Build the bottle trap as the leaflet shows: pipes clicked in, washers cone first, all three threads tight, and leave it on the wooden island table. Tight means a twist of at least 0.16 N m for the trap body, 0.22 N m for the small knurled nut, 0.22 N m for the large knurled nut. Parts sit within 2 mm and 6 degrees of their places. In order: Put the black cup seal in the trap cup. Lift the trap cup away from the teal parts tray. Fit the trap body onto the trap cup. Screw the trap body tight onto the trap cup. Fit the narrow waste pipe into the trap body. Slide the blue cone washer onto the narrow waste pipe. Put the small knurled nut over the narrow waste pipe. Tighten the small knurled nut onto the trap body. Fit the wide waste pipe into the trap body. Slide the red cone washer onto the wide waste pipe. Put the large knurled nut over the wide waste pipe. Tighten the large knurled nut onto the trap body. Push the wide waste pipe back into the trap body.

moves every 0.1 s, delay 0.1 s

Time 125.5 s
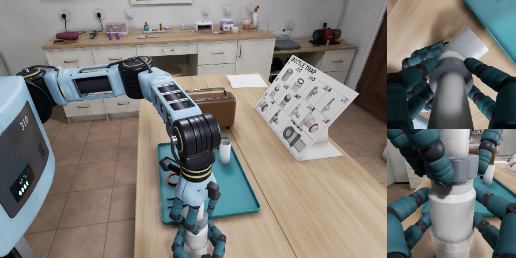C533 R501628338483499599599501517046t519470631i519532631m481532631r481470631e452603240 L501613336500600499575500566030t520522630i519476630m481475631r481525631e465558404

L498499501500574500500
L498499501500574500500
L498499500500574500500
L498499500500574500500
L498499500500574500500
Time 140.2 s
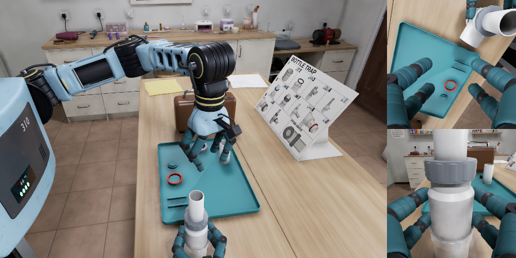C533 R502628337484499599599501516046t519468630i519531631m481531631r481468631e452603240 L510590364500600501417500444046t518531631i519469631m481470631r481531631e460550420

L516526562500475500500
L517525563500476500500
L517525563500476500500
L516525563501475500500
L516524562501475500500
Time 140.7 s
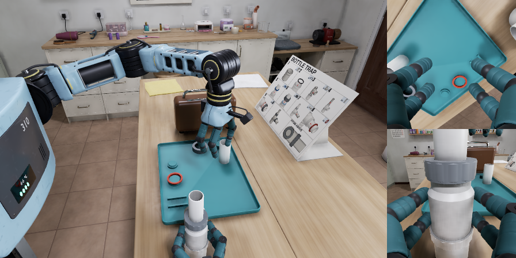C533 R501628337484499599599501516046t519468630i519531631m481531631r481468631e452603240 L518602391499600500444500417046t518531631i519469631m481470631r481531631e455556435

L516524562501475500500
L517524562501476499500
L517525560501476499500
L514522554501479499500
L511518544501482499500
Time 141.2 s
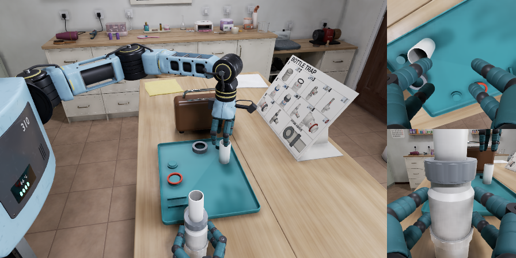C533 R501628337484499599599501516046t519468630i519531631m481531631r481468631e452603240 L524611414498600500473500404046t518531631i519469631m481470631r481531631e452560440

L507511528
L503505514500494499500
hold
hold
hold
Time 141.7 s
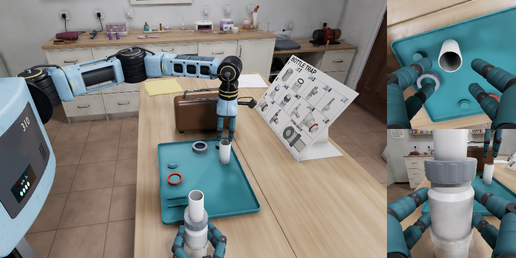C533 R501628337484499599599501516046t519468630i519531631m481531631r481468631e452603240 L527616426499600500489500401046t518531631i519469631m481470631r481531631e452563440

hold
hold
hold
L499499499
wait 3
L500512500i500501500r500499500
L501525501t500497500i500507499m500506500r500493499
L501536501t500498501i500502500m500501501r500498500
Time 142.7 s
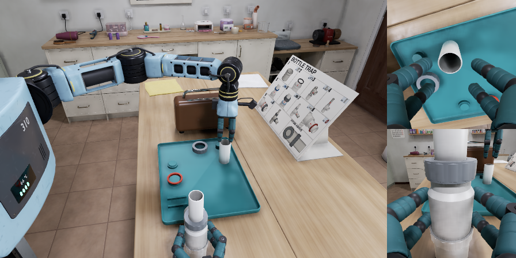C533 R501628337484499599599501516046t519468630i519531631m481531631r481468631e452603240 L528619426499600500489500401045t518531631i519470631m481470631r481530631e453564440

L501539501t500495499i500508498m500507499r500492498
L500535500t500500501i500499500m500499500r500501500
L499528500i500498500
L499517500t500502501
hold
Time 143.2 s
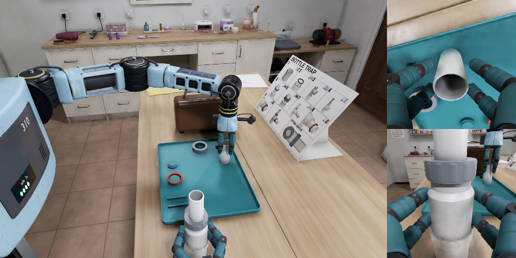C533 R501628337484499599599501516046t519468630i519531631m481531631r481468631e452603240 L529632426499600500489500401041t518529632i519472631m481472631r481528631e453570439

hold
Lr500501500
L498500500
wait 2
R499491500 L498499501t500488499i500512500m500511500r500488500
R499483500 L497499501500501500500t500493498i500509498m500509498r500491498
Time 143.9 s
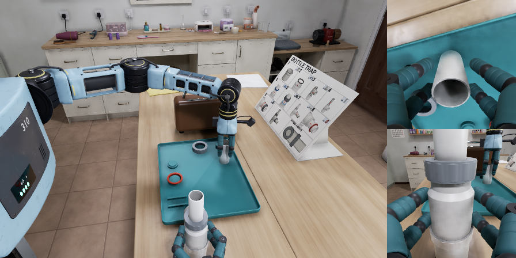C533 R501628337484499599599501516046t519468630i519531631m481531631r481468631e452603240 L529633426499600500489500401042t518529632i519471631m481472631r481529631e453570439

R499476500 Lt500496500i500504500m500503500r500496500
R498474500 Lt500496500i500505500m500504500r500495500
R498474500 L498499501500501500500t500497501i500503501r500497501
R499476500 L498497500t500495500
R499482500t500523494i500465486m500465486 L498487500498500500500t500497499i500505499m500504499r500495499
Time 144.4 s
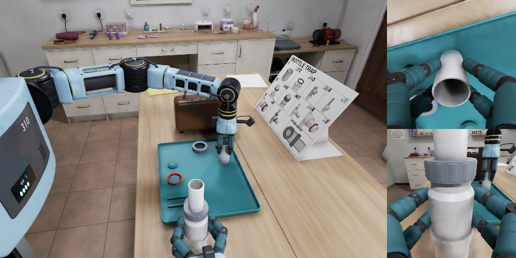C533 R501618337484499599599501516046t519468630i519531631m481531631r481468631e452599237 L528633426499600500488500401023t518520631i519480631m481480631r481519631e453570439

L497476499495498499500t500489496i500517493m500516494r500483493
L494470494488497498500t500483492i500527487m500526488r500473487e492489512
L490471488481496498500t500486494i500523489m500522490r500478490
L485478481477496497500t500489496i500519492m500518493r500481492
L482485476475496497500t500491497i500518493m500517493r500483493
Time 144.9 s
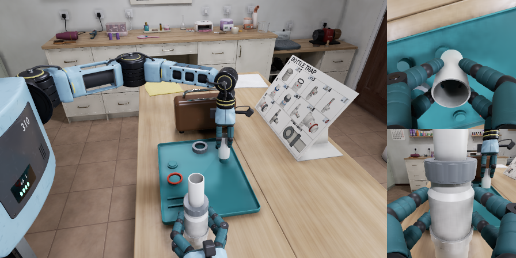C533 R501615337484499599599501516046t519468630i519531631m481531631r481468631e452598236 L526623422502599483491484402017t519516629i519483630m481483630r481516630e449567445

L480491473474497498500i500517493m500516494
L479494472473497498500r500484493
L479495472473497498500t499491497m500515494
L479495472473497498500t499492497i500516493
L479496471473497499500m500514494
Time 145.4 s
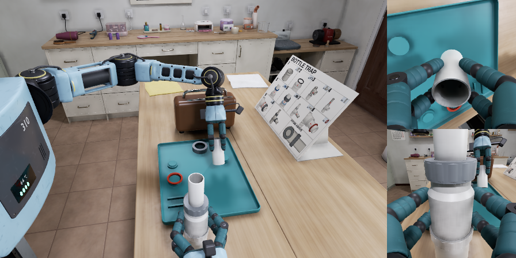C533 R501615337484499599599501516046t519468630i519531631m481531631r481468631e452598236 L518621411507586450494451413017t519516630i519483630m481484630r481516630e439572454

L479496471473497499500i500516494r500485494
L479496471473497499500
R499499500 L479496471473498499500
L479496470473498499500
L479497470473498499500
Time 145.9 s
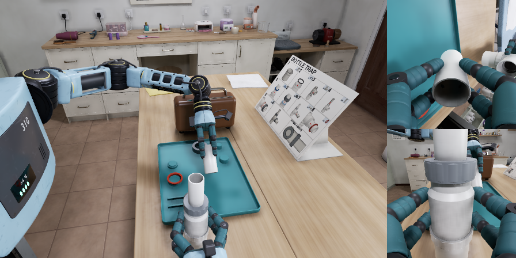C533 R501615337484499599599501516046t519468630i519531631m481531631r481468631e452598236 L511619399510566425496425434017t519516630i519483630m481484630r481516630e432578458

L479496470473498499500
L480496470473498500500
L480496470472499500500
L480497470473499500500
L479497470473499500500
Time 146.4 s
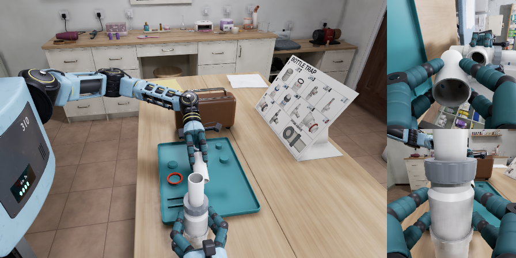C533 R501615337484499599599501516046t519468630i519531631m481531631r481468631e452598236 L503618385512531406496405469017t519516630i519483630m481484630r481516630e424587460

L480497469474499500500e491524494
L483497469477499500500e495522492
L487497470482499499500
L491498478489500499500
L495499488494500500500
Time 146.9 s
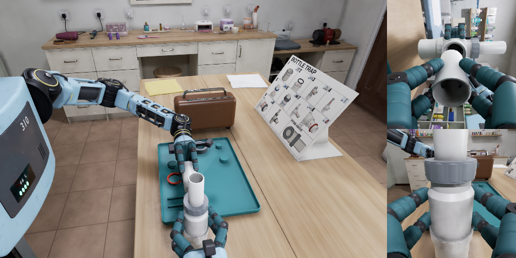C533 R501615337484499599599501516046t519468630i519531631m481531631r481468631e452598236 L497616373513502401496400497017t519516630i519483630m481484630r481516630e421596458

hold
hold
L498499500
hold
hold
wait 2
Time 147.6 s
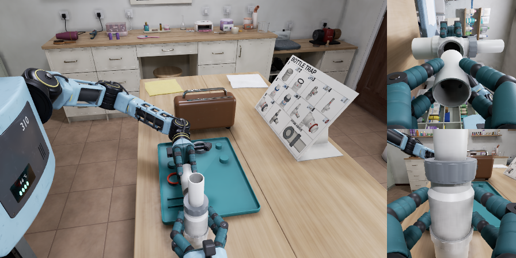C533 R501615337484499599599501516046t519468630i519531631m481531631r481468631e452598236 L496616372513500401496400499017t519516630i519483630m481484630r481516630e421596457

R499499499
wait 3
L506500495500504500500t499493498i501516494m501514495r501484494
L512501489500507500500
L513501480500507500500i501516494m501514495r501484494
L509501474i501515494m501513495r501485494
L504500473
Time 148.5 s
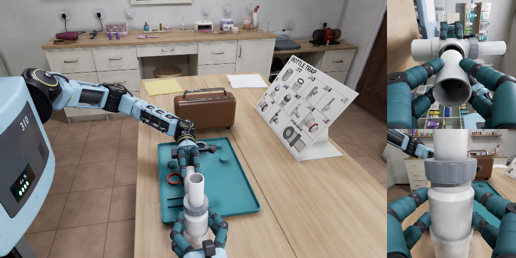C533 R502615337484499599599501516046t519468630i519531631m481531631r481468631e452598236 L499616369508500400496400500017t519517630i519484630m481484630r481517630e426598454

L501499477i501514494m501512495r501485494
L500499481t499493498i501514494m501512495r501486494
L500499485i501513495m501512496r501486494
L500500490i501513495m501511496r501486494
Lt499494498i501512495m501510496r501488495
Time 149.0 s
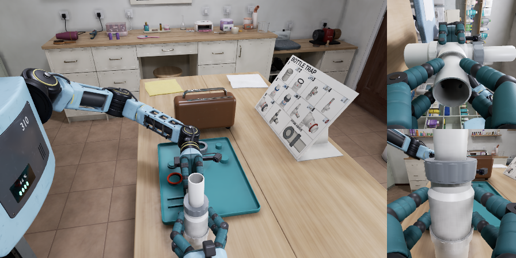C533 R502615336484499599599501516046t519468630i519531631m481531631r481468631e452597236 L501616359506500400496400500017t519517630i519484630m481484630r481517630e431600449

Lt499493498i501514495m501511496r501486495
Li501514494m501512495r501485494
Lt499492497i501515494m501513495r501484494
Li501515494m501513495r501484494
L498499500i501515494m501513495r501484494
L498499504i501516494m501513495r501484494
L498499506i501516493m501514494r501483493
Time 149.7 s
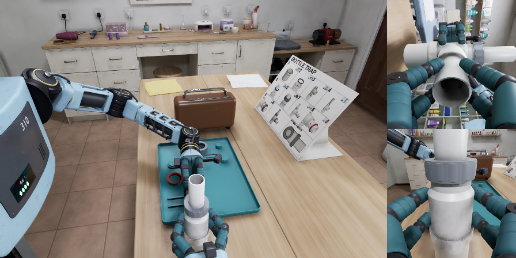C533 R502615336484499599599501516046t519468630i519531631m481531631r481468631e452597236 L501616359506500400496400500017t519517630i519484630m481484629r481517630e431600450

Lt499491497i501516493m501514494r501483493
Li501516493m501514494r501483493
Li501516493m501514494r501483493
Li502516493m502514495r502483493
Li502516493m502514495r502483493
Lt499494498i501512495m501511496r501487495
L499500501500500499500t500498500i500504499m500504499r500496499
Lt500501500i500499500m500499500r500501500
Lt500503500i500497500m500497500r500503500
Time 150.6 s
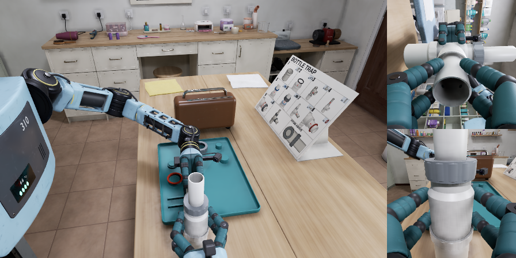C533 R502615337484499599599501516046t519468630i519531631m481531631r481468631e452598236 L500616360506500400496400500018t519518630i519483630m481484630r481518630e430600450

L498500503501500499500t500505500i500495500m500495500r500505500
L497499516t499517500i500482500m500482500r500517500
L496499529501500500500t499519500i500482500m500482501r500519500
L496499536504500502500t500512500i500487500m500487500r500513500
L496498534509500503500t500503500i500495500m500495500r500505500
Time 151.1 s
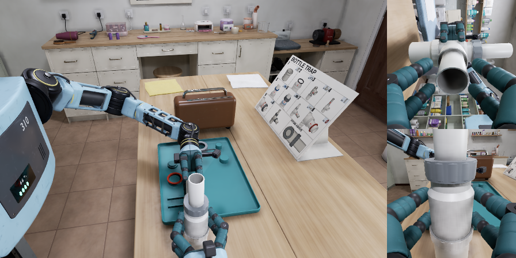C533 R502615336484499599599501516046t519468630i519531631m481531631r481468631e452597236 L500617367506502400496400498054t518536631i519466631m481466631r481535630e428598453

L495499528515500504500m500499501r500500501
L494500523520500504500
L494502520523500504500
L493503518524499504500e498470513
L492506516524499505500
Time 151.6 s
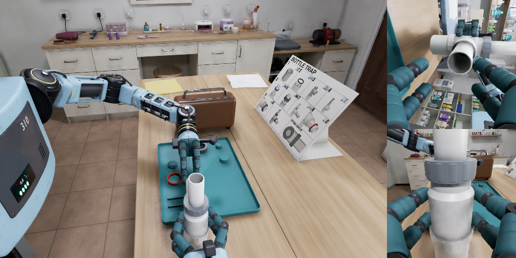C533 R502615337484499599599501516046t519468630i519531631m481531631r481468631e452598236 L498617377506525403501403475054t519535631i519465631m481465631r481535631e425590458

L491507516524499505500
L491508515524499505500
L491508514524499504500
L490509513524498504500
L490509513525498504500
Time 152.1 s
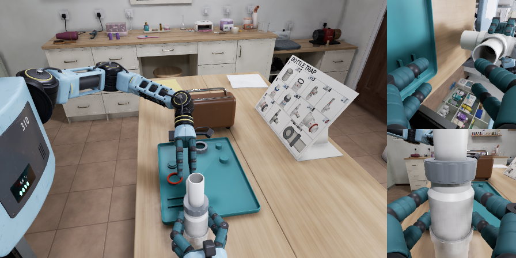C533 R502615337484499599599501516046t519468630i519531631m481531631r481468631e452598236 L495621384505555417508417445054t519535631i519465631m481465631r481535631e424580462

L490509513525498504500
L490509513525498504500
L490509512524498504500
L490510511524497504500
L490510511524497503500
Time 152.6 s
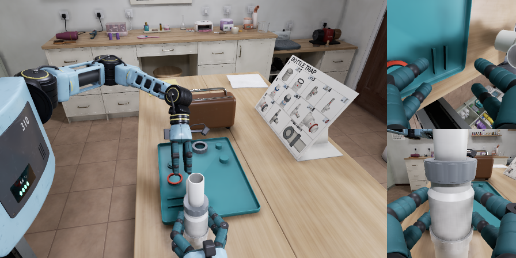C533 R502615337484499599599501516046t519468630i519531631m481531631r481468631e452598236 L491625389503580440514441421054t519535631i519465631m481465631r481535631e424575463

L490510512525497503500
L490509512525498503500e514489494
L490509512525497503500e516490492
L490510512525497502500e517491491
L490510512524497502500e518492490
